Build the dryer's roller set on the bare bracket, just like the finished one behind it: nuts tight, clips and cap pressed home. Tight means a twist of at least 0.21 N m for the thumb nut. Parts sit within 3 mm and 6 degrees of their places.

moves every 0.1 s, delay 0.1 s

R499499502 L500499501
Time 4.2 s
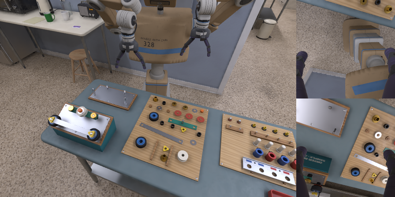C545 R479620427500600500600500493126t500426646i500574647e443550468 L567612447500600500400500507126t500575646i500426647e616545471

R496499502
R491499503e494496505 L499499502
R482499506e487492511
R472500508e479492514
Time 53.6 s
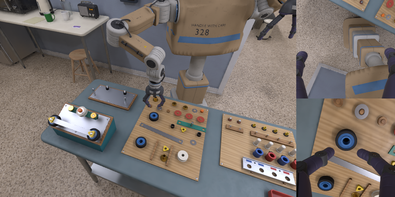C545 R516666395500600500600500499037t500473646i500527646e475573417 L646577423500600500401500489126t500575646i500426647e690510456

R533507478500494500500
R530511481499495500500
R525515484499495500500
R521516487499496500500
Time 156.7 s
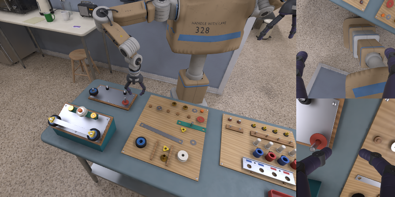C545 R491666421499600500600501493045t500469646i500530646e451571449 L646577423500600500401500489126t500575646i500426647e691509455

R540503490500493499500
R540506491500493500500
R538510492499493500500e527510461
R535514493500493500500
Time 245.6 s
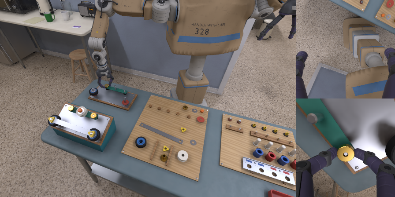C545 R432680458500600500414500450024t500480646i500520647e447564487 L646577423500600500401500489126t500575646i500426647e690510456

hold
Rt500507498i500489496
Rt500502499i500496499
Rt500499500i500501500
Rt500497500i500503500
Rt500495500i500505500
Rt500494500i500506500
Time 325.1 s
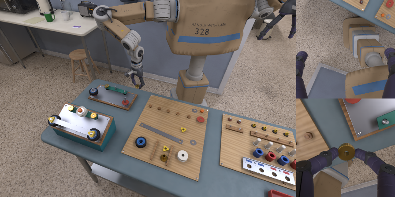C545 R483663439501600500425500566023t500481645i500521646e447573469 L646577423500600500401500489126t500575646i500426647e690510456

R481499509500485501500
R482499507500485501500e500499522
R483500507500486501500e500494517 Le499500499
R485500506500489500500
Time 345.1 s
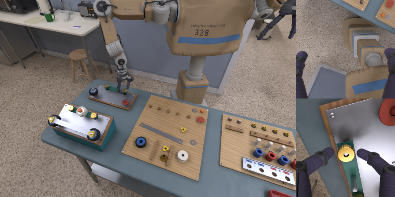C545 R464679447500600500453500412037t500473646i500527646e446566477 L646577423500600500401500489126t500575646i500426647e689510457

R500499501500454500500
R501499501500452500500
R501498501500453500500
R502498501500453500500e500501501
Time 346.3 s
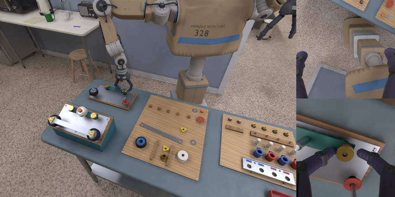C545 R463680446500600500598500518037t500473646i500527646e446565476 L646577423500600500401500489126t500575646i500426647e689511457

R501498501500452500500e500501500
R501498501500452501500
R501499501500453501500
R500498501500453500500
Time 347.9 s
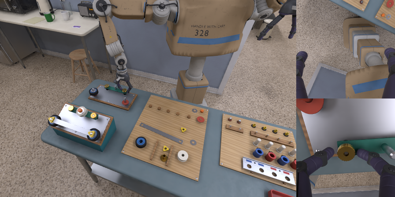C545 R464679446500600501410500544037t500473646i500527646e446564474 L646577423500600500401500489126t500575646i500426647e689510457

hold
hold
Rt500505500i500496500
hold
Rt500505500i500496500
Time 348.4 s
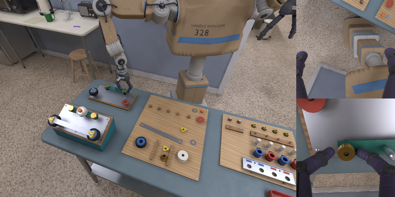C545 R464679446500600501410500544031t500476646i500524646e446564474 L646577423500600500401500489126t500575646i500426647e689510457

Rt500505500i500496500
Rt500505500i500496500
Rt500505500i500499500
Rt500502499i500496499
Rt500505498i500491497
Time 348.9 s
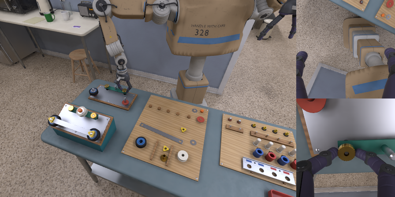C545 R464679446500600501410500544024t500480646i500521646e446564474 L646577423500600500401500489126t500575646i500426647e689510457

Rt500508497i500486496
Ri500487496
Rt500509497i500487496
R501498501
hold
R501498501500501500500
R501498501500510500500
R501498501500521500500
R501499501499533500500e500503503
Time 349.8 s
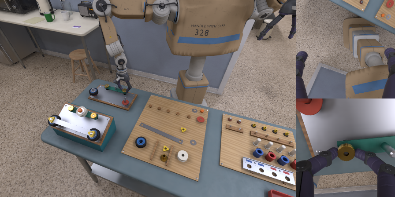C545 R464679446501600500423500563024t500480646i500521646e446564474 L646577423500600500401500489126t500575646i500426647e689510457

R500499501500542500500
R500498501500546500500
R500499501500547501500
R501499502500547501500
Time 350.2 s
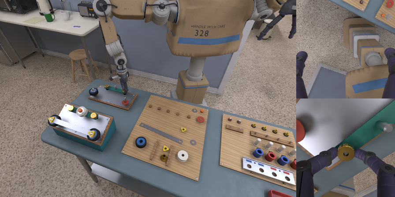C545 R464680446500600500472500596024t500480646i500521646e446565475 L646577423500600500401500489126t500575646i500426647e689511457

R501498502500548500500
R500498502500548500500
R501499502500547500500
R501499502500548500500e500503503
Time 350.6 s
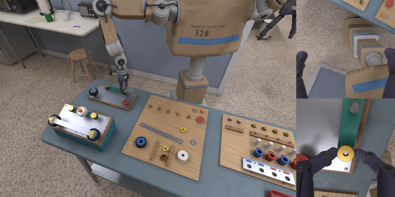C545 R463680446500600500544500590024t500480646i500520646e446565475 L646577423500600500401500489126t500575646i500426647e689511457

R501498502500547500500 Le500498498
R501498502500547500500e500502501
R501499502500547500500 Le500498497
R501499502500548500500e500503502
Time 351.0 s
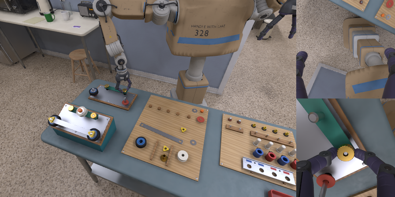C545 R463679446500600499592500539024t500480646i500520646e446565475 L646577423500600500401500489126t500575646i500426647e689511457

R502499502500547500500
R502498502500548500500
R502498502500547499500
R502499502500547499500
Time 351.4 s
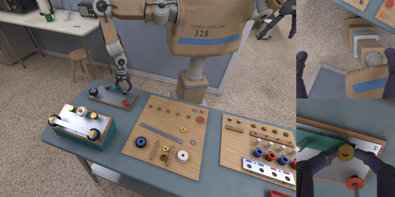C545 R463680446500600499592500460023t500480646i500520646e446565476 L645577423500600500401500489126t500575646i500426647e689511457

R502499502500547500500
R502499502500547500500e500503502
R502499502500548499500 Le500498497
R502498502500548499500e500502501
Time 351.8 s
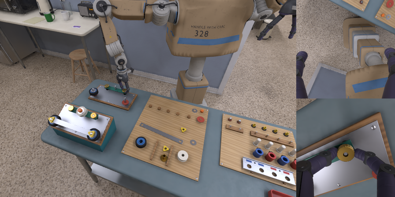C545 R463680447500600500550500413024t500480646i500520646e446565476 L646577423500600500401500489126t500575646i500426647e689511457

R502498502500547500500 Le500498498
R502499502500548500500e500503502
R502499501500547500500
R502499501500547500500
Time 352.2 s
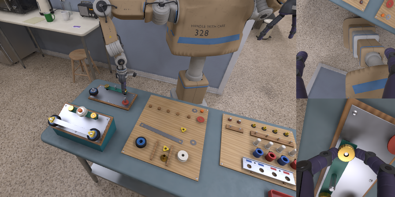C545 R464680447499600500480500402023t500481646i500521646e446566477 L646577423500600500401500489126t500575646i500426647e689511457

R501499501500546500500
R501498501500538500500
R501498501500527500500
R501499501500515500500
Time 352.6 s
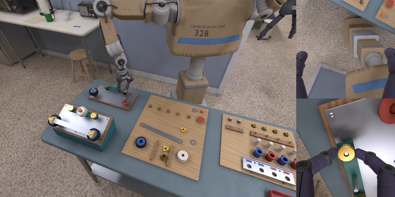C545 R464680447500600501429500429023t500481646i500521646e446566477 L646577423500600500401500489126t500575646i500426647e689511457

hold
R501498501
hold
Rt500507498i500490497
Rt500502499i500497499
Rt500499500i500501500
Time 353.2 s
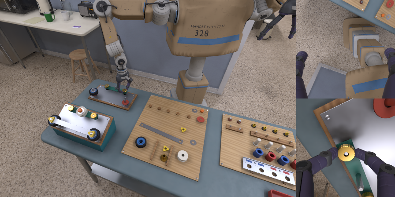C545 R464680447500600501428500431026t500480646i500522646e446566477 L646577423500600500401500489126t500575646i500426647e689511457

Rt500497500i500503500
Rt500495500i500505500
Rt500493500i500506500
Rt500495500i500503500
hold
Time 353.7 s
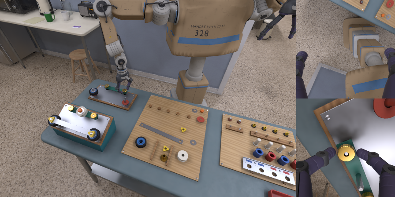C545 R464680447500600501428500431038t500473646i500527647e446566477 L646577423500600500401500489126t500575646i500426647e689511457

R501499501499498500500
R501499501499490500500
R501499501500480500500
R501498501500467500500e500502501
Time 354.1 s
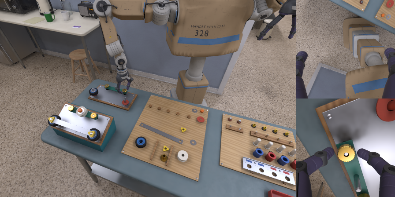C545 R464680447500600500445500416038t500473646i500527647e446566476 L646577423500600500401500489126t500575646i500426647e689511457

R501498501500457500500 Le501498497
R500498501500453500500e500501500
R500499501500452500500 Le500499498
R501499501500452500500e500502501
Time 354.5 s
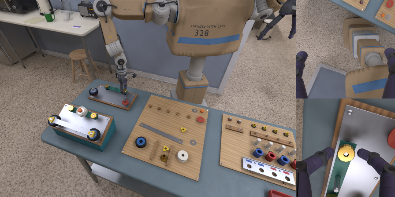C545 R464680447500600500504500400038t500473646i500527647e446566476 L646577423500600500401500489126t500575646i500426647e689511457

R501498501500453500500
R501498501500452500500
R501498501500454500500
R502499502500453500500
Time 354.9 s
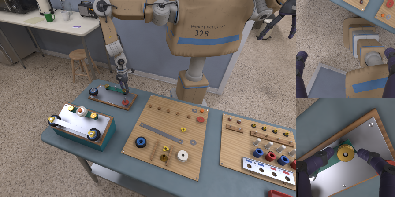C545 R463680447500600500575500434038t500473646i500527647e446566476 L646577423500600500401500489126t500575646i500426647e689511457

R502499501499452500500
R501499501499452500500
R501498501500453500500
R501498501500453501500
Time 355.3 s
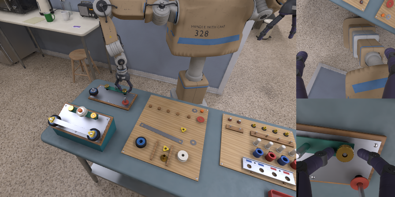C545 R464680447500600500600500500038t500473646i500527647e446565475 L646577423500600500401500489126t500575646i500426647e689511457

R501499502500454501500e500502501
R501499501500452500500 Le501497497
R500499501500452500500e500501500
R500499501500453500500 Le501498498
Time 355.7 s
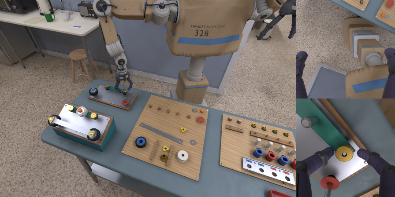C545 R463680446500600500575500566038t500473646i500527647e446565475 L646577423500600500401500489126t500575646i500426647e689511457

R501498501500453500500e500501501
R501498501500453500500
R501499501500454500500
R500498501499453500500
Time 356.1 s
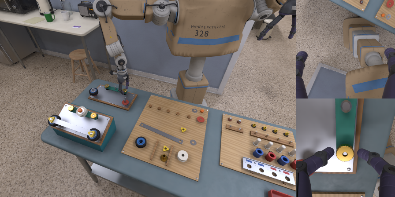C545 R463680446500600500512500599038t500473646i500527647e446565475 L646577423500600500401500489126t500575646i500426647e689511457

R501498501499453500500
R501498501500453500500
R501499501500453500500
R501499500500453500500
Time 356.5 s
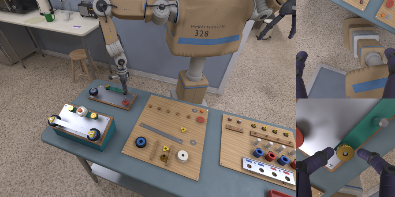C545 R464680446501600500444500583038t500473646i500527647e446564474 L646577423500600500401500489126t500575646i500426647e689511457

R501498501500454500500e500502501
R501498501499462500500 Le501498497
R501498501499473500500e500500501
R501499502500486500500 Le501498498
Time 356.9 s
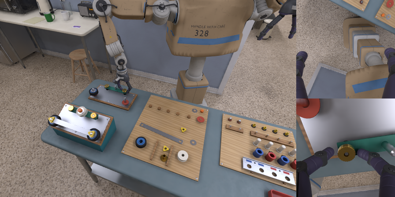C545 R464680446500600500411500545038t500473646i500527646e446564474 L646577423500600500401500489126t500575646i500426647e689511457

Re500502501
hold
hold
Rt500505500i500495500
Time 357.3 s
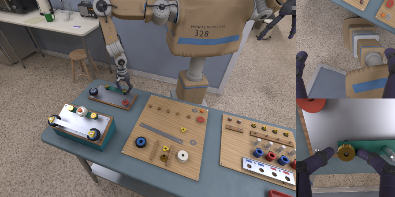C545 R464680446501600500410500544038t500473646i500527646e446565474 L646577423500600500401500489126t500575646i500426647e689511457

hold
Rt500505500
Rt500505500i500495500
Rt500505500i500500501
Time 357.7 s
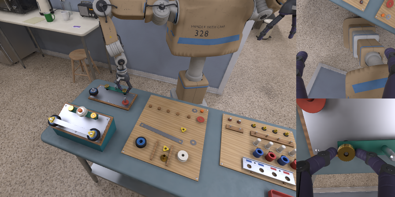C545 R464680446501600500410500544027t500479646i500523647e446565474 L646577423500600500401500489126t500575646i500426647e689511457

Rt500505500
Rt500502499i500495498
Rt500505497i500489496
Rt500508497i500485495
Rt500508497
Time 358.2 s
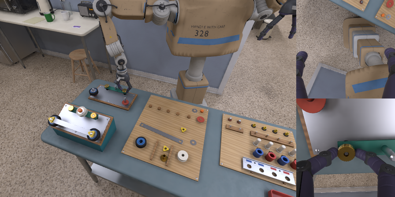C545 R464680446501600500410500544025t500480646i500522646e446565474 L646577423500600500401500489126t500575646i500426647e689511457

Rt500508497
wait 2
R501498501500510500500
R501498501500521500500
R500498501500534500500
